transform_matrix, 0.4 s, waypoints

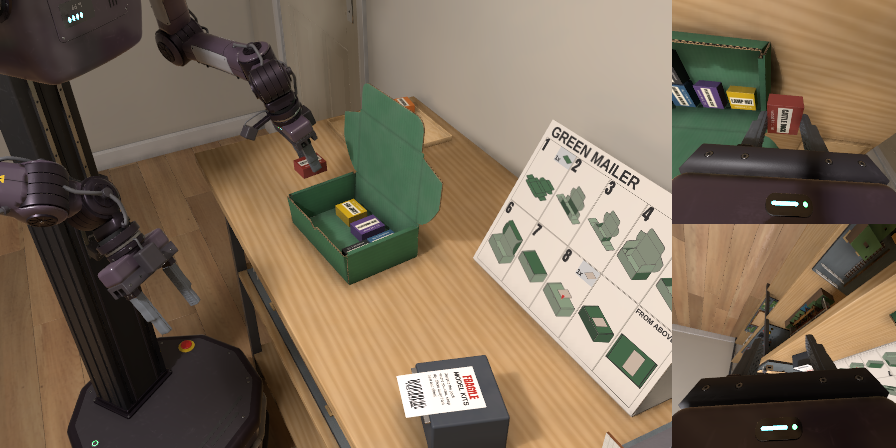R 434 -254 139, 58 0 -82, 0 100 0, 60. L 374 250 118, 17 27 -95, -85 53 0, 44. Base. Camera 1059 -793 860, -42 69 -59, 88 48 -6
right matrix: -0.817 0.000 0.577 0.434 -0.002 1.000 -0.003 -0.254 -0.577 -0.003 -0.817 0.139; gripper: 0.060
left matrix: -0.501 -0.850 0.166 0.374 -0.807 0.527 0.266 0.250 -0.314 -0.001 -0.949 0.118; gripper: 0.044
base: 0.000 0.000 0.000

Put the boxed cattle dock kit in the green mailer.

right matrix: -0.817 0.000 0.577 0.433 -0.002 1.000 -0.003 -0.255 -0.577 -0.003 -0.817 0.139
left matrix: -0.502 -0.848 0.168 0.491 -0.808 0.529 0.260 0.148 -0.310 -0.005 -0.951 0.111; gripper: 0.040
